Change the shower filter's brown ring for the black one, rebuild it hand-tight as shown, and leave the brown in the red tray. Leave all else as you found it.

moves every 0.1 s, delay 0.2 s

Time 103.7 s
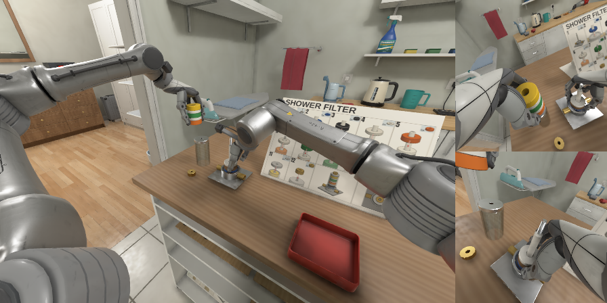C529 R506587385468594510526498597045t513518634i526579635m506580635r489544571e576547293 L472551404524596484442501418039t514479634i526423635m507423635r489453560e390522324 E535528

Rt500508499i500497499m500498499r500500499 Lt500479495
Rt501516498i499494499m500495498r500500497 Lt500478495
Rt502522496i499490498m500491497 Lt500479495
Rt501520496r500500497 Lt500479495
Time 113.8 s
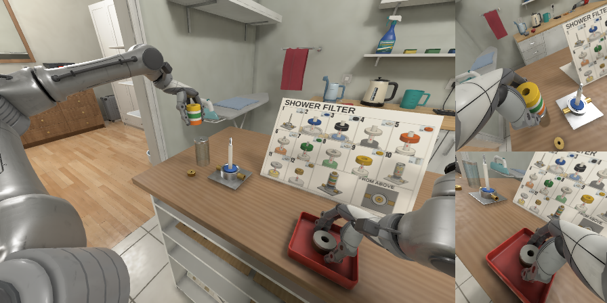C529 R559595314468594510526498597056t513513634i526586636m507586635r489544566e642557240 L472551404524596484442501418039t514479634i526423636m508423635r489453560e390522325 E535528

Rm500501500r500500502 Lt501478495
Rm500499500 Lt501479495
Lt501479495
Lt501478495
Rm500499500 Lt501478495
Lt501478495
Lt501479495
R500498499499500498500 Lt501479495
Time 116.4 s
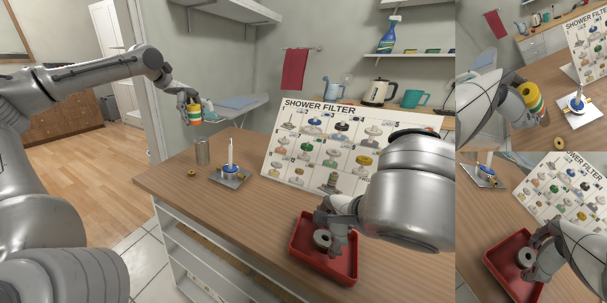C529 R559592315501600503525497597056t513514634i525587636m507587635r490543571e632542256 L472551404524596484442501418039t514479634i526423636m508423635r489453560e390522325 E535528

Rt501504500i500495500m500495500 Lt502478495
Rt501504500i500494500m500495500 Lt502478495
Rt501504500i500494500m500495500 Lt502478495m499510497
Rt500499500i500497500m500495500 Lt502478495
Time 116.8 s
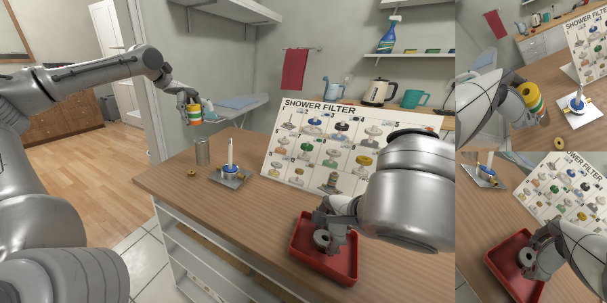C529 R559591315501600503525497597045t513519634i525580636m507581635r490543571e632542256 L472551404524596484442501418039t514479634i526423636m508423635r489453560e390522325 E535528

Rt500502500m500499500 Lt502478495
Rt501507499i500497499m500498499r500500499 Lt502478495
Rt501513498i499496499m500497498r500500497 Lt502478495i498511498
Rt501513498i499495499m500496498 Lt502478495
Rt501513498i499493498m500494498r500500497 Lt502478495
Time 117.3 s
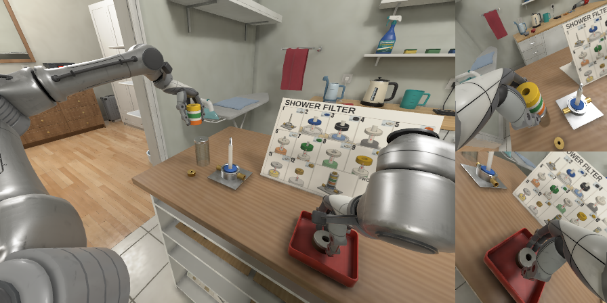C529 R559591315501600503525497597043t513519634i526578636m507578636r490543571e632542256 L472551404524596484442501418039t514479634i526423636m507423635r489453560e390522325 E535528

Rt501512499i499493499m500494499r500500497 Lt502478495
Rt501512498r500500497 Lt502478495
Rt501512498r500500497 Lt502478495
Rt501512498r500501497 Lt502478495
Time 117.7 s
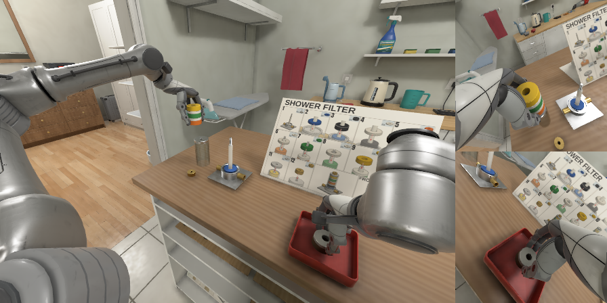C529 R559591315501600503525497597041t514520634i526577635m507578635r490543567e632542256 L472551404524596484442501418039t514479634i525423636m507423635r489453560e390522325 E535528

Rt501512498r500501497 Lt502478495
Rt501512498r500501497 Lt502478495
R500498499t501512498 Lt502478495
R500496499t501512498r500501498 Lt502478495
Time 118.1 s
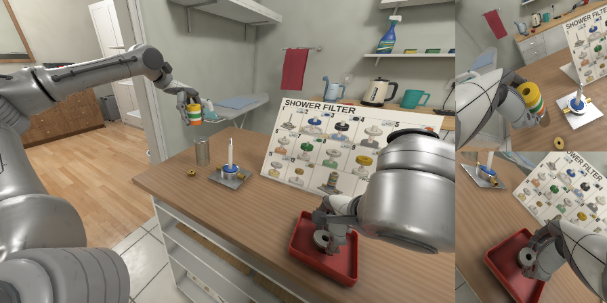C529 R559591315501600503525497597041t514521634i526578636m507578635r490544564e632542256 L472551404524596484442501418039t514479634i525423636m507423635r489453560e390522325 E535528

R500492499t501512498 Lt502478495
R500490498t501512498r499502499 Lt502478495
R500488498t501512498 Lt502478495
R501487498t501512498 Lt502478495
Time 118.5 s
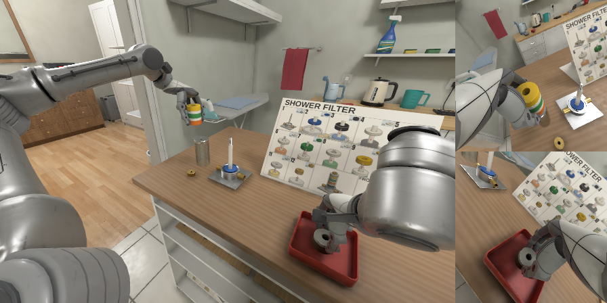C529 R559590315501600503525497597041t514521634i526578636m507578635r489545561e632541256 L472551404524596484442501418039t514479634i525423636m507423635r489453560e390522324 E535528

R501487498t500512498 Lt502478495
R501489498t500512498 Lt502478495
R500491499t500512498 Lt502478495
R500493499t500512498 Lt502478495
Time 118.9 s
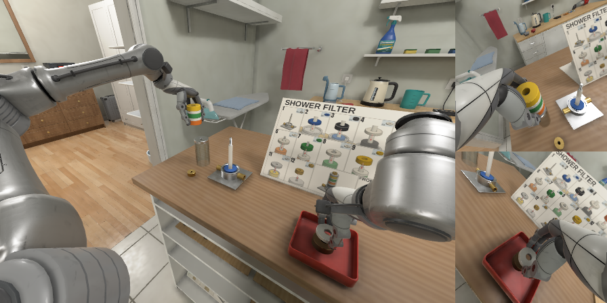C529 R559586315501600503525497597041t514521634i526578636m507578635r489547560e632538255 L472551404524596484442501418039t514479634i525423636m507423635r489453560e390522324 E535528

Rt500512498 Lt502478495
Rt500512498 Lt502478495
Rt500512498 Lt501478495
Rt500512498 Lt501478495
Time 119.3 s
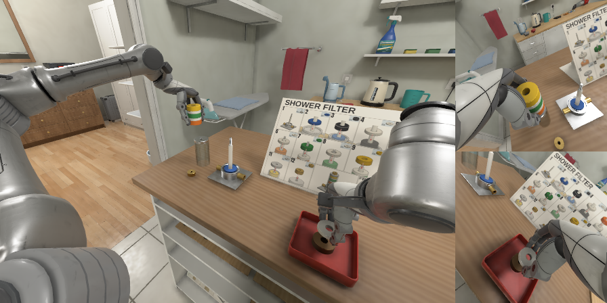C529 R559583315501600503525497597041t514521634i526578636m507578635r489547560e631536255 L472551404524596484442501418039t514479634i525423636m507423635r489453560e390522324 E535528

Rt500512498 Lt501478495 E499500
Rt500512498 Lt501478495 E487502
Rt500512498 Lt501478495 E462505
Rt500512498 Lt501478495m500509497 E428510
Rt500512498 Lt501478495 E395515
Rt500512498 Lt501479495 E368519
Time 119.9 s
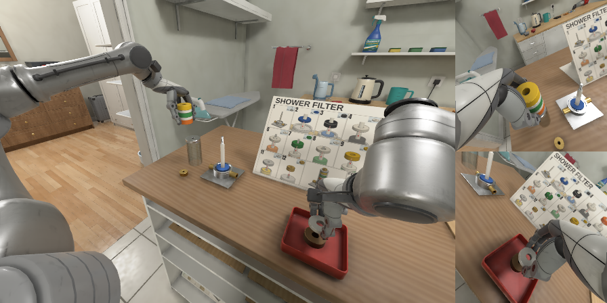C530 R552583319501600503517497598041t514521634i526578636m507578635r489547560e629536265 L458551401526596486449501414039t514479634i525423636m507423635r489453560e383522316 E531529

Rt500512498 Lt501479495 E350521
Rt500512498 Lt501478495 E344522
Rt500512498 Lt501479495 E350521
Rt500512498 Lt501479495 E369519
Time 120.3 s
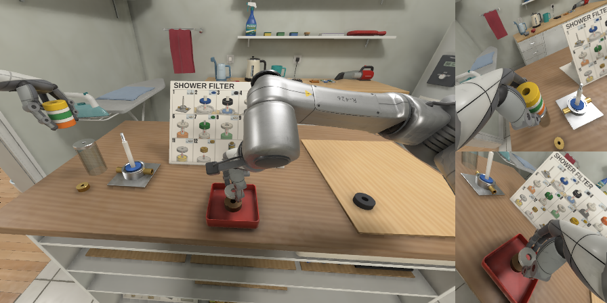C533 R507581332500600503473497596041t514521634i526578636m507578635r489547560e599535317 L386549365529596499491501400039t514479634i525423636m507423635r489453560e356521256 E505532

Rt500512498 Lt501479495 E397515
Rt500512498 Lt501479495 E433510
Rt500512498 Lt501479495
Rt500512498 Lt501479495
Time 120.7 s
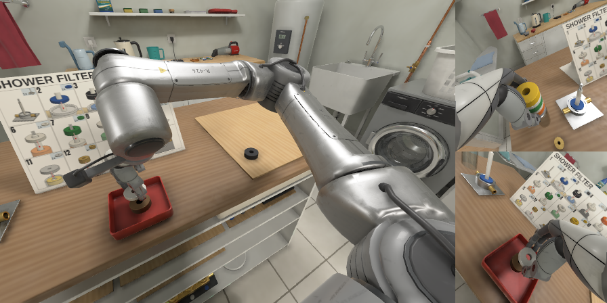C538 R445579316498600502422497563041t514521634i526578636m507578635r489547560e529533358 L327547274524596516551501414039t514479634i525423636m507423635r489453560e366519166 E470537

Rt500512498 Lt501479495
Rt500512498 Lt501479495
Rt500512498 Lt501479495
Rt500512498 Lt501479495
Rt500512498 Lt501479495
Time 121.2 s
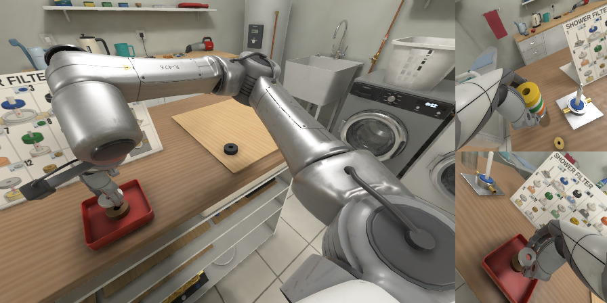C539 R438579311498600502417497556041t514521634i526578636m507578635r489547560e518532359 L324547259523596518558501418039t514479634i525423636m507423635r489453560e372518156 E465538

R506498503t500512498 Lt501479495
R512497509t500512498 Lt501479495
R520496516t500512498 Lt501479495
R527496521t500512498 Lt501479495
R533494526t500512498 Lt501479495
R537493530t500512498 Lt501479495
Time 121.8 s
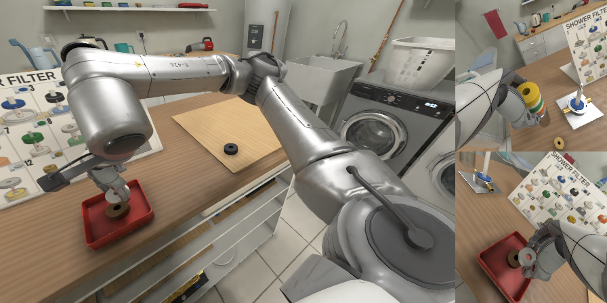C539 R442578315497600502417497556041t514521634i526578636m507578635r489547560e524532361 L324547259523596518557501418039t514479634i525423636m507423635r489453560e372518156 E465538

R538493531t500512498 Lt501479495
R537494531t500512498 Lt501479495
R536495530t500512498 Lt501479495
R537496531t500512498 Lt501479495
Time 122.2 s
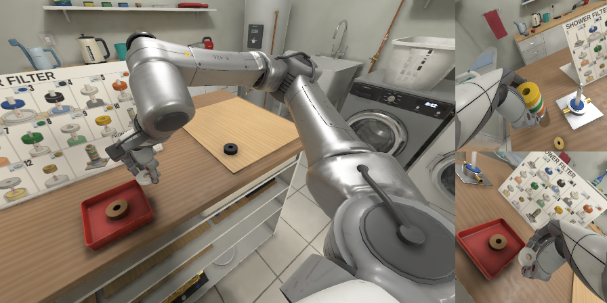C539 R455576327497600502417496556041t514521634i526578636m507578635r489547560e546533363 L324547259523596518557501418039t514479634i525423636m507423635r489453560e372518156 E465538

R537498533t500512498 Lt501479495
R538500534t500512498 Lt501479495
R538501534t500512498 Lt501479495
R537500533t500512498 Lt501479495
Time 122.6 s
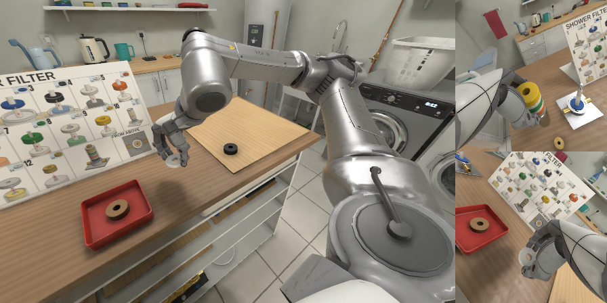C539 R470574339497600502417497556041t514521634i526578636m507578635r489547560e570534360 L324547259523596518557501418039t514479634i525423636m507423635r489453560e371518156 E465538

R537500532500501500500t499512498 Lt501479495
R537500533t499512498 Lt501479495
R538501533t499512498 Lt501479495
R537501534t499512498 Lt501479495
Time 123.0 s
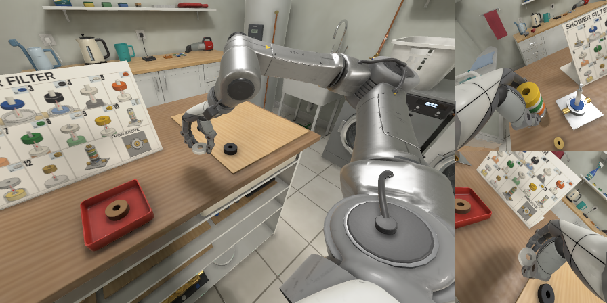C539 R484575353497600502417497556040t514521634i526578636m507578635r489547560e592534351 L324547259523596518557501418039t514479634i525423636m507423635r489453560e371518156 E465538

R534503531t499512498 Lt501479495
R530507526t499512498 Lt501479495
R521513517t499512498 Lt500479495
R511517507t499512498 Lt500479495
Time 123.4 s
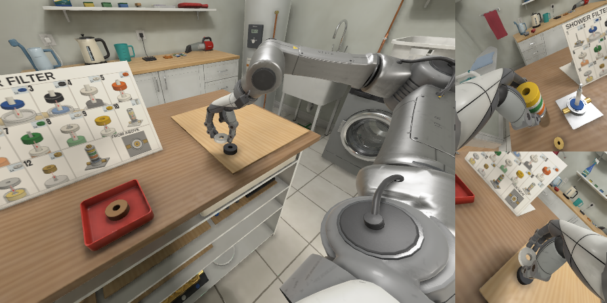C539 R499576367497600502417497556040t514521634i526578636m507578635r489547560e606531339 L324547259523596518557501418039t514479634i525423636m507423635r489453560e371518156 E465538

R503514501t499512498 Lt500479495
Rt499512498 Lt500479495
R501501499t499512498 Lt500479495
Rt499512498 Lt500479495
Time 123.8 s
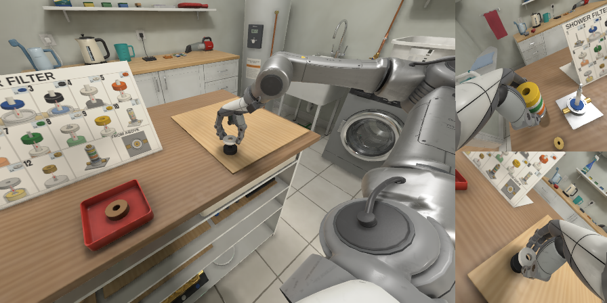C539 R504581371497600502418497556040t514521634i526578636m507578635r489547560e610531336 L324547259523596518558501418039t514479634i525423636m507423635r489453560e371518156 E465538

Rt499512498 Lt500479495
R501500499t499512498 Lt500479495
R501502499t499512498 Lt500479495
R502504499t499512498 Lt500479495
